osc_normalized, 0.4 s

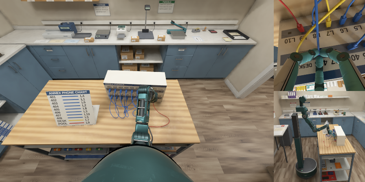R 631 -93 167, 73 1 -68, 45 74 50, 7, tips 0 -10 154, 8 5 152, -14 8 153. Base. Head 0 50. Camera 99 2 828, 65 0 -76, 0 -100 0

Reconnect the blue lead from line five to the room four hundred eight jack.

[-0.047, 0.015, 0.035, -0.002, -0.001, 0.004, 0.89, 0.000, 0.005, -0.010, 0.000, 0.000, 0.000, 0.000, 0.000, 0.000, 0.000, 0.000, 0.000, 0.000, 0.000]
